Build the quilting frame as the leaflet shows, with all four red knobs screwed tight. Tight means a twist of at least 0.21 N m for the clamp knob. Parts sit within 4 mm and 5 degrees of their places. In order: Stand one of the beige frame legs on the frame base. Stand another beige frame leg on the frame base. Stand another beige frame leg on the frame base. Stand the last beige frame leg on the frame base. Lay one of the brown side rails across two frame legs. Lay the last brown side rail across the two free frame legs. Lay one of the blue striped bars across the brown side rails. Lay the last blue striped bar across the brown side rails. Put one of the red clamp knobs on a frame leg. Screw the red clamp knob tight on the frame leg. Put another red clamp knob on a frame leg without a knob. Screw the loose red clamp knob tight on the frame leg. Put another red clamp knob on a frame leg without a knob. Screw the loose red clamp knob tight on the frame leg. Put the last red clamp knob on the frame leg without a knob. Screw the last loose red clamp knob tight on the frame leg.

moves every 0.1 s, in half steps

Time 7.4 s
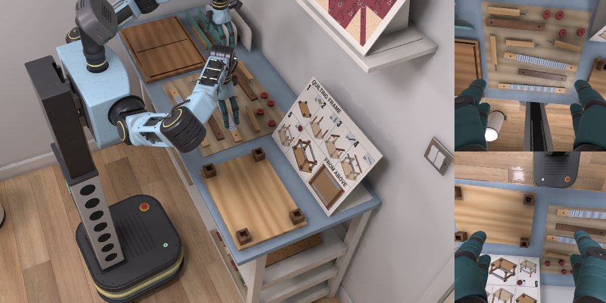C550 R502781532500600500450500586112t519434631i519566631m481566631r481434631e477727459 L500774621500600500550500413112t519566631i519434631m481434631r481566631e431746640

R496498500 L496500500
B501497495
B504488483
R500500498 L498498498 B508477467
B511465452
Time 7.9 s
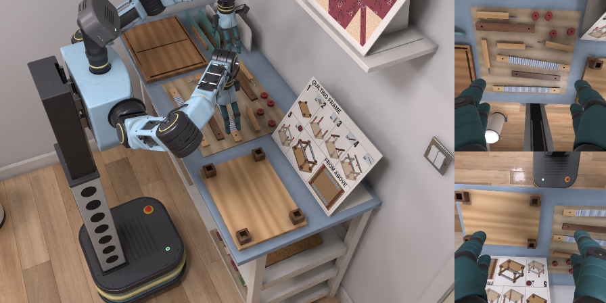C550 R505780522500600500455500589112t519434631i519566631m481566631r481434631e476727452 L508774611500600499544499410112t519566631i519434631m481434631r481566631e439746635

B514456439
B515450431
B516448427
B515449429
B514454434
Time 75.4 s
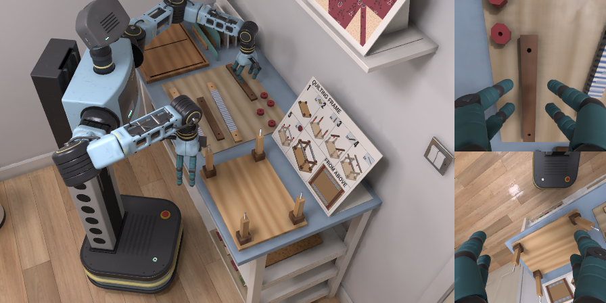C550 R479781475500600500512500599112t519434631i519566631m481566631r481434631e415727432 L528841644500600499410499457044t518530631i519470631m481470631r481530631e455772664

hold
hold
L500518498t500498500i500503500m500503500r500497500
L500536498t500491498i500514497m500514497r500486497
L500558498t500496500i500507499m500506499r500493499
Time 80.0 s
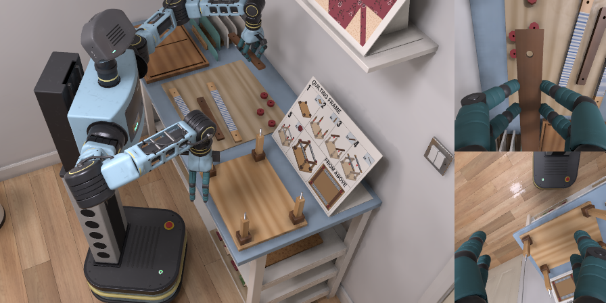C550 R489781459500600500507500600112t519434631i519566631m481566631r481434631e428727413 L532803630500600500412500453023t518519630i519480630m481480631r481519630e459765646

B531444518
B533440520
B534438521
B535436521
B536436521
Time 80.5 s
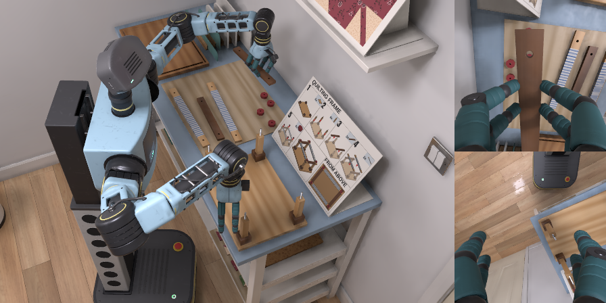C550 R507781436500600500501500600112t519434631i519566631m481566631r481434631e451726383 L539803609500600500415500447023t518519630i519480630m481480631r481519630e466765618

B536437521
B534439520
B532441519
B530445518
B527451516
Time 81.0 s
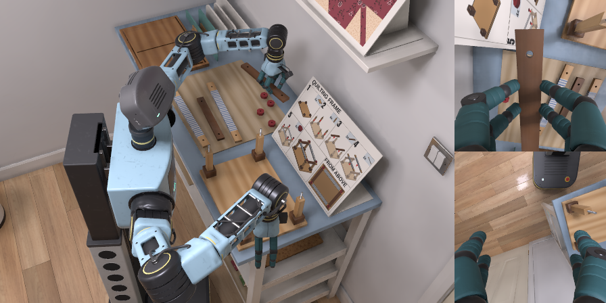C550 R529781411500600500494500600112t519434631i519566631m481566631r481434631e476726355 L548803586500600500419500441023t518519630i519480630m481480631r481519630e474765590

B524457514
B520463512
B516471510
B511479507
B507487504
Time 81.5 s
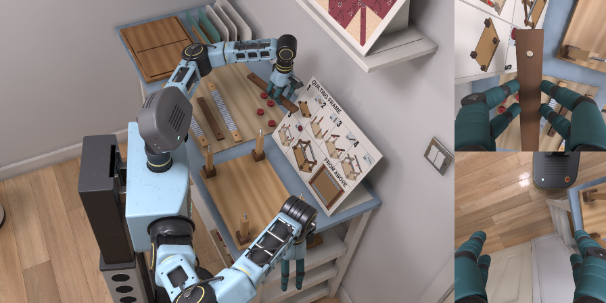C550 R544781396500600501489499599112t519434631i519566631m481566631r481434631e492727340 L555803571500600501422500438023t518519630i519480630m481480631r481519630e480765575

hold
hold
hold
hold
hold
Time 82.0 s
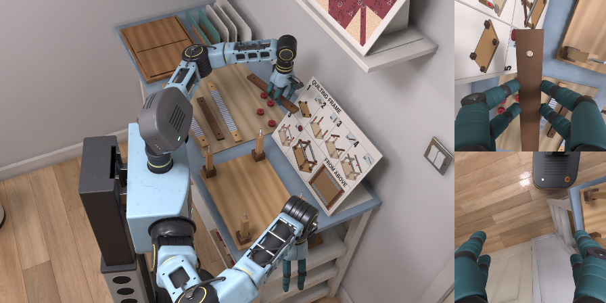C550 R545781395500600500489500599112t519434631i519566631m481566631r481434631e493726339 L555803571500600500422500437023t518519630i519480630m481480631r481519630e481765573

hold
hold
hold
hold
L489496469500520500500
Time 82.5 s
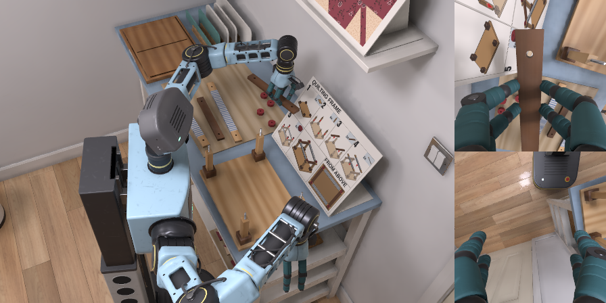C550 R545781395500600500489500599112t519434631i519566631m481566631r481434631e493726339 L556803570500600500422500437023t518519630i519480630m481480631r481519630e481765573

L483494434500540500500
L474492392500562500500
L466492366500574500500
L462496351500580500500
L459498345500580502500
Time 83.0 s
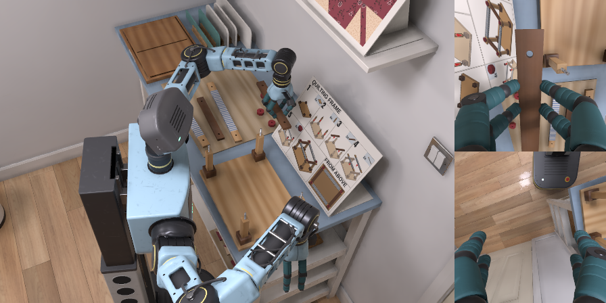C550 R545781395500600500489500599112t519434631i519566631m481566631r481434631e493726339 L551802550501600501404501473023t518519630i519480630m481480631r481519630e480765574

L459502343498578502500
L459504343498576502500e546494481
L459506343498576502500t501472485i500546467m500546466
L459506343498574502500
L459508343498574502500
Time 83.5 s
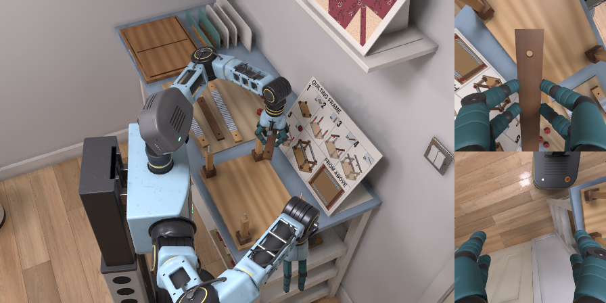C550 R545781395500600500489500599112t519434631i519566631m481566631r481434631e493726339 L544803520501600501403501523023t519519630i519480630m481480631r481519630e490765570

L461510343498574502500
L461510345498576502500
L460510347498578502500e595498422
L462510355498576502500
L464508367498572500500
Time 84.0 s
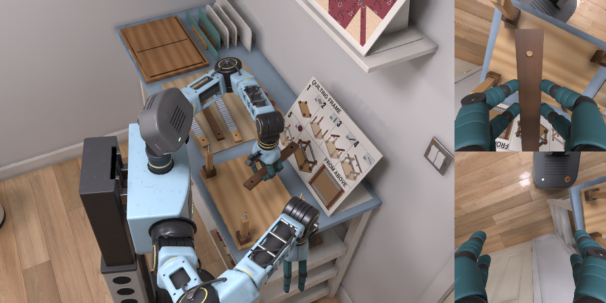C550 R545781395500600500489500599112t519434631i519566631m481566631r481434631e493726339 L536806485500600501433499574023t519519630i519480630m481480631r481519630e510765555

L468508390498560500500
L475506415498548500500
L484504448498530500500
hold
hold
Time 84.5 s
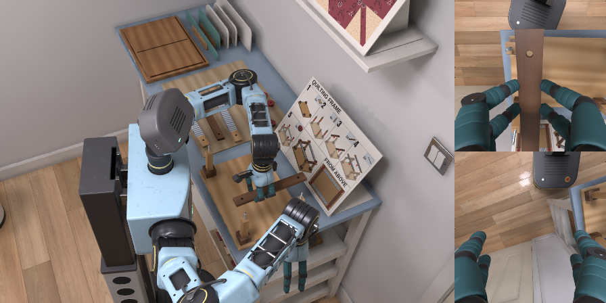C550 R545781394500600500489500599112t519434631i519566631m481566631r481434631e493726339 L531807468500600501460499592023t519519630i519480630m481480631r481519630e519765542

hold
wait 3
L498498502t499472486
hold
L498498504
hold
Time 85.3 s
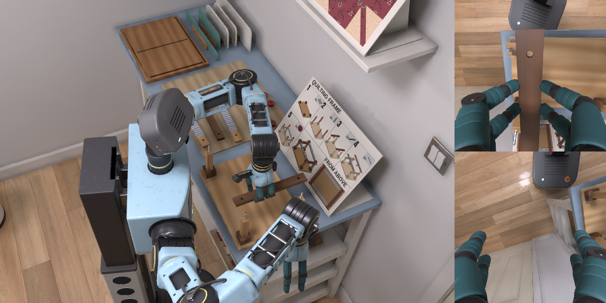C550 R545781395500600500489500599112t519434631i519566631m481566631r481434631e493726339 L531807468500600500460500592023t518519630i519480630m481480631r481519630e519765543

hold
hold
L501504490
L506510479
L510516467500500498500
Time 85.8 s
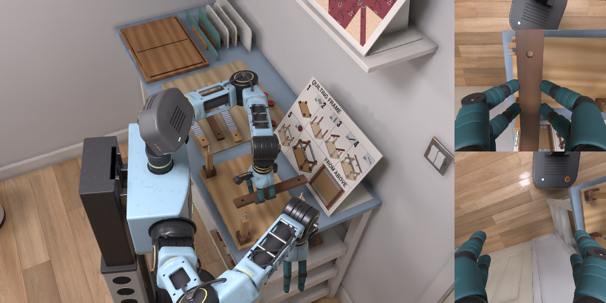C550 R545781395500600500489500599112t519434631i519566631m481566631r481434631e493726339 L532808466500600500460500592023t518519630i519480630m481480631r481519630e520765541

L510518463
L509518469498500496500
L507516477
L501514488
L498516496
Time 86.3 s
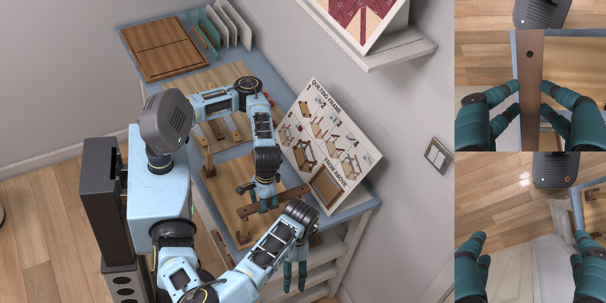C550 R545781394500600500489500599112t519434631i519566631m481566631r481434631e493726339 L534812461502600500460501592023t518519630i519480630m481480631r481519630e523767536

L498516500
L498514502
L498510502
hold
hold
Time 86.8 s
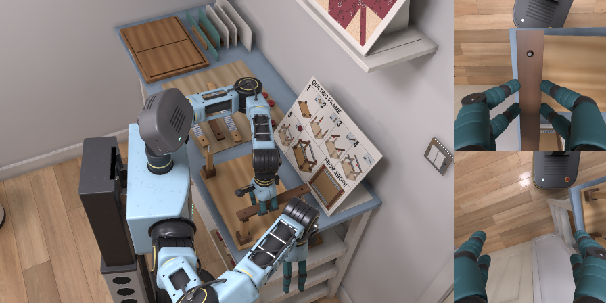C550 R545781394500600500489500599112t519434631i519566631m481566631r481434631e493726339 L534814461503600500460501592023t518519630i519480630m481481630r481519630e523768536

hold
L498500504500498502500
L498500504500496502500
L498500504500494502500
L496502504
L496502504498496504500
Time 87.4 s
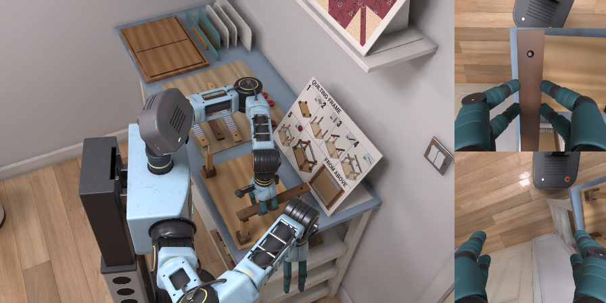C550 R545781394500600500489500599112t519434631i519566631m481566631r481434631e493726339 L534814461503600501458501591023t518519630i519480630m481481630r481519630e523768536

hold
L498500502498502502500
L500500500500506502500
L500500498500508502500
L500500498500510502500
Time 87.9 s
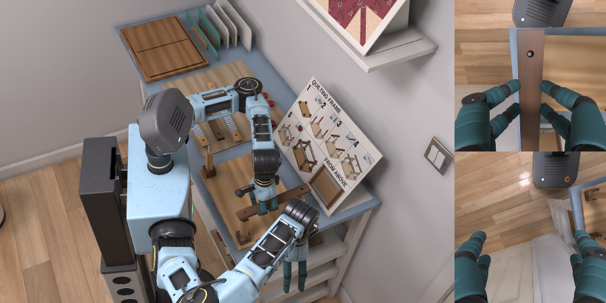C550 R545781395500600500489500599112t519434631i519566631m481566631r481434631e493726339 L534814461503600501460501592023t518519630i519480630m481481630r481519630e523768536

L500500498498508502500
L500500498498508502500
hold
hold
L496500502500498502500
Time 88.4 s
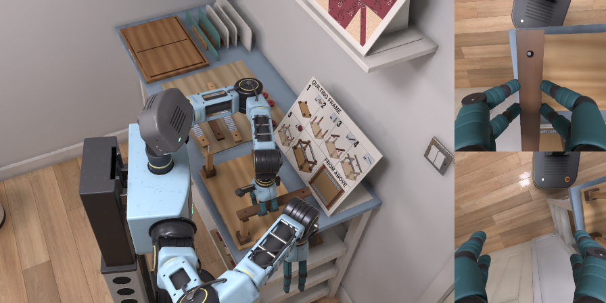C550 R545781395500600500489500599112t519434631i519566631m481566631r481434631e493726339 L534814460502600500464501593023t518519630i519480630m481481630r481520630e523768536

L496500504500494502500
hold
L498498504500494500500
L498498504
hold
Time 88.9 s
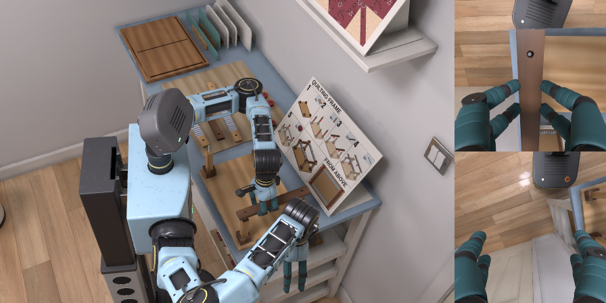C550 R545781395500600500489500599112t519434631i519566631m481566631r481434631e493726339 L534814461502600500461501592023t518519630i519480630m481481630r481520630e523768536

hold
hold
L498512502
L498524502
L498536502
L498536502
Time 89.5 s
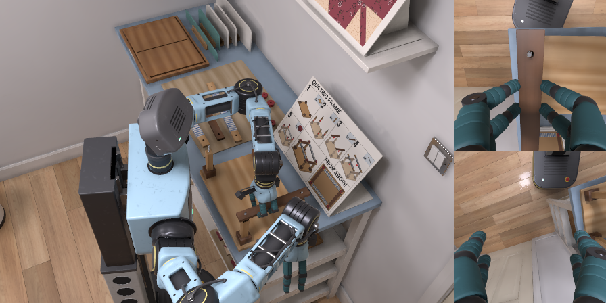C550 R545781394500600500489500599112t519434631i519566631m481566631r481434631e493726339 L534817461502600500460501592023t518519630i519480630m481481630r481520630e523770536

L496526502
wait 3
L498502502
hold
Lt501485494i500527487m500527487r500475488
L498500502t500499500i500499500m500501500r500501500
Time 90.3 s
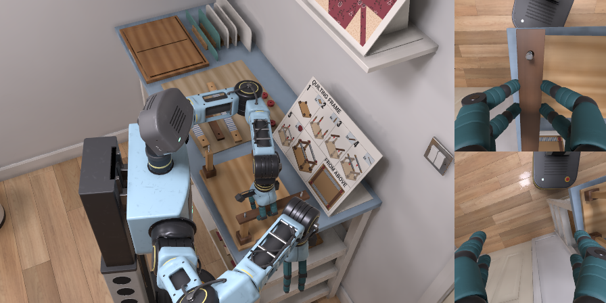C550 R545781395500600500489500599112t519434631i519566631m481566631r481434631e493726339 L534820461502600500460501592024t518520630i519480630m481480630r481520630e522772536

L498490504500498500500t500502500i500498500m500498500r500502500e500486504
L499472510500496500500t500504500i500496500m500496500r500504500e497482508
Re502500502 L501452530500486500500t500508500i500493500m500492500r500507500e489474523
L504436559500472500500t500509500i500492500m500491500r500508500
L506436595500460500500t500506501i500494501m500493501r500506501
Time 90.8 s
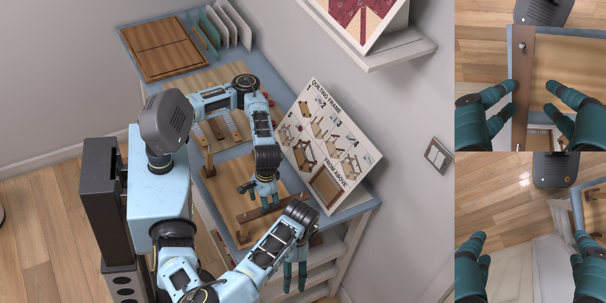C550 R545781394500600500489500599112t519434631i519566631m481566631r481434631e493726339 L535813466502600500452501587041t518529630i519472630m481472631r481528630e521768540

L508440630500450500500m500497501
L505454653502448500500m500499500
L502464667502450502500
L493472670502454502500
L487476672502456502500e367490592
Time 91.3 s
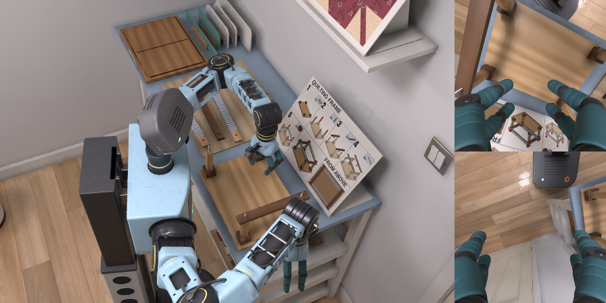C550 R545781395500600500489500599112t519434631i519566631m481566631r481434631e493727339 L536804498501600499424501565044t518530631i519470631m481470631r481530631e502765562

L478484669502458502500
L472488668502458500500
L462494667502458500500
L454500666502458500500
L444508663502458502500
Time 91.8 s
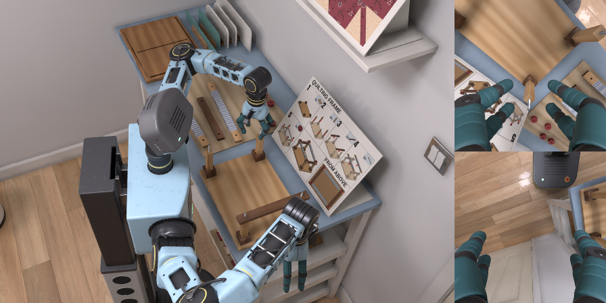C550 R545781395500600500489500599112t519434631i519566631m481566631r481434631e493727339 L530802530501600499409502542044t518530631i519470631m481470631r481530631e470765576

L436514660504458502500
L427524653504458502500
L419532648502458502500
L414544640502456502500e378494471
L409556633502454500500e387500464
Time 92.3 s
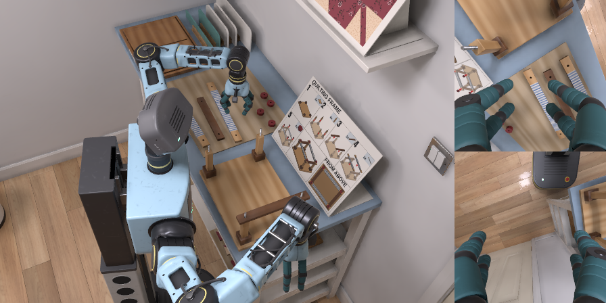C550 R545781395500600500489500599112t519434631i519566631m481566631r481434631e493727339 L514809565500600499400500510044t518530631i519470631m481470631r481530631e441764574

L408572621502452500500
L410588607502452500500
L420602588502454502500
L432610569502456502500
L448606549502460502500
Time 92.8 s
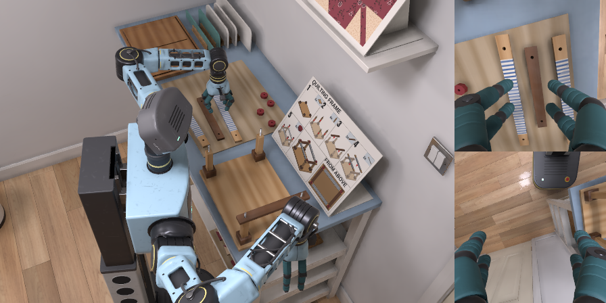C550 R545781395500600500489500599112t519434631i519566631m481566631r481434631e493726339 L498829585500600499403500476044t518530631i519470631m481470631r481530631e425763567

L464596532502466500500e490504495
L478572518502476500500
hold
L494514501
hold
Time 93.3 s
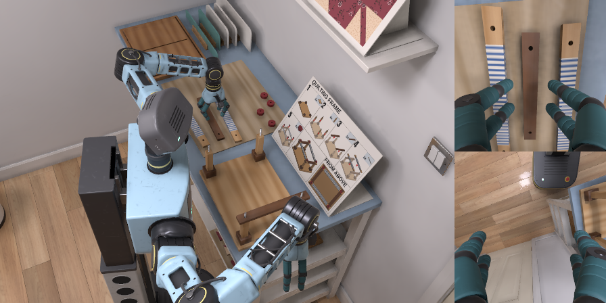C550 R545781395500600500489500599112t519434631i519566631m481566631r481434631e493726339 L494840588500600500407499464044t518530631i519470631m481470631r481530631e424764567

L498500498
hold
L498502500i500501500r500499500
L498518498t500493499i500510498m500509498r500490498
L500536496t500497500i500502500m500503500r500497500
L501556494t500491498i500513497m500513497r500487497
